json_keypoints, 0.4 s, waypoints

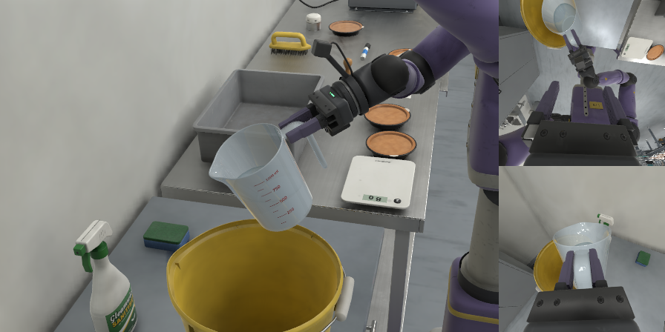R 353 123 459, 77 54 -34, 58 -81 2, 22. L 320 76 702, 0 0 -100, 0 -100 0, 68. Camera 139 945 942, 28 -79 -54, -95 -29 -6
{"right": {"points": [260.8, 57.6, 500.5, 340.7, 139.6, 458.9, 365.0, 105.5, 459.6]}, "left": {"points": [320.1, 76.4, 821.5, 319.9, 32.5, 701.5, 319.9, 120.5, 701.5]}}

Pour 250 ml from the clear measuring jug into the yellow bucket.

{"right": {"points": [258.4, 75.1, 510.5, 331.4, 155.6, 458.6, 345.3, 140.8, 459.1]}, "left": {"points": [319.9, 76.6, 821.6, 319.7, 32.6, 701.6, 319.6, 120.6, 701.6]}}
